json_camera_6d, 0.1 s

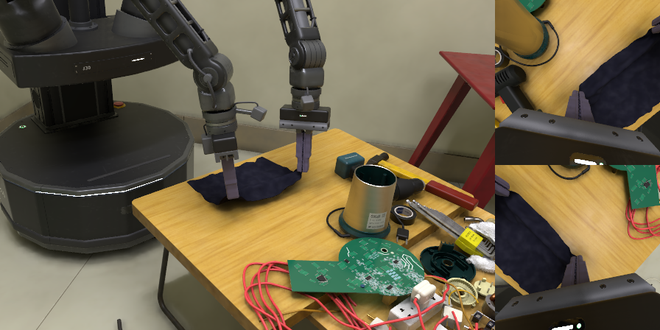R -33 57 1023, 13 90 41, 10 40 -91, 1. L 134 3 1140, 0 94 34, -95 -10 28, 2. Camera 937, 6 -86 -50
{"right": {"position": [-0.033, 0.057, 1.023], "rotation": [0.987, -0.156, 0.040, 0.101, 0.399, -0.912], "gripper": 0.001}, "left": {"position": [0.134, 0.003, 1.140], "rotation": [-0.298, 0.323, -0.898, -0.955, -0.098, 0.281], "gripper": 0.002}}

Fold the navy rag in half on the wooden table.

{"right": {"position": [-0.042, 0.034, 1.022], "rotation": [0.958, -0.253, 0.137, 0.220, 0.336, -0.916], "gripper": 0.001}, "left": {"position": [0.127, -0.021, 1.140], "rotation": [-0.439, 0.251, -0.863, -0.898, -0.102, 0.427], "gripper": 0.000}}
